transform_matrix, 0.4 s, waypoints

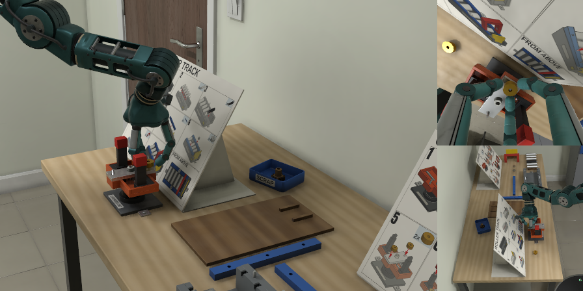R 299 -398 94, 0 0 -100, -34 -94 0, 30, tips 0 -23 152, 20 12 152, -20 12 152. Base. Camera -614 -1254 646, 75 54 -38, 59 -81 1
matrix: 0.940 -0.340 -0.004 0.299 -0.340 -0.940 -0.001 -0.398 -0.003 0.003 -1.000 0.094; gripper: 0.030; thumb: 0.000 -0.023 0.152; index: 0.020 0.012 0.152; middle: -0.020 0.012 0.152
base: 0.000 0.000 0.000

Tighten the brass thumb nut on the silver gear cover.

matrix: 0.940 -0.342 -0.004 0.300 -0.342 -0.940 -0.001 -0.398 -0.004 0.003 -1.000 0.094; gripper: 0.018; thumb: 0.000 -0.019 0.153; index: 0.014 0.008 0.152; middle: -0.017 0.010 0.152
